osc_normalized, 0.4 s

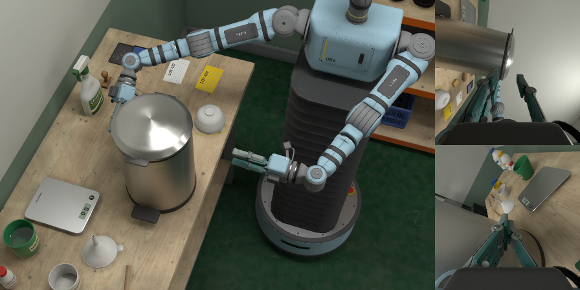R 461 -669 220, 90 5 -43, -32 -61 -73, 0. L 518 -222 357, -3 -100 0, 22 -1 97, 36. Camera 1411 7 1823, -52 -17 -84, -31 95 0

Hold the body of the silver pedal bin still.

[-0.003, 0.003, -0.062, 0.000, 0.000, 0.000, 1.00, -0.001, -0.001, -0.059, 0.000, 0.000, 0.000, 0.40]
